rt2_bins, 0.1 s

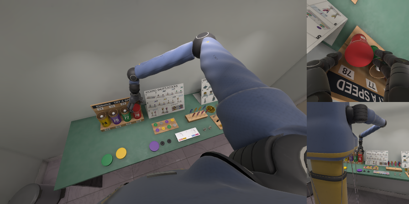R 755 -50 195, 12 7 -99, -58 82 -1, 92, tips 0 -58 177, 15 57 178, -15 57 178. Base. Camera 134 -29 932, 63 -20 -75, -30 -95 0

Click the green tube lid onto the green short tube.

0 128 128 133 128 128 128 101 128 128 128 128 128 128 128 128 128 128 128 128
